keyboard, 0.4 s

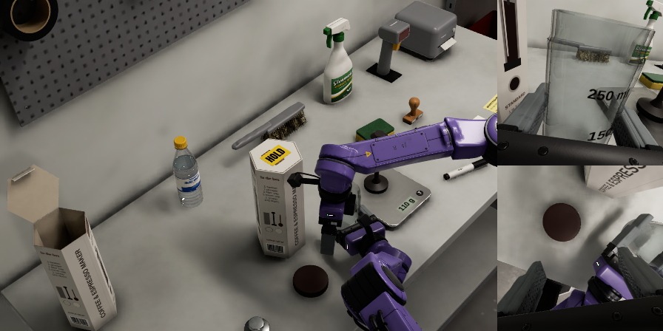R 90 1130 984, -6 100 2, 21 0 98, 94. L 129 1217 1119, -44 9 90, 90 0 44, 77. Camera 2164, -6 68 73, 100 8 0

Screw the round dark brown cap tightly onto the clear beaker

R> a30 f52 s14 q3 l2 L> x10
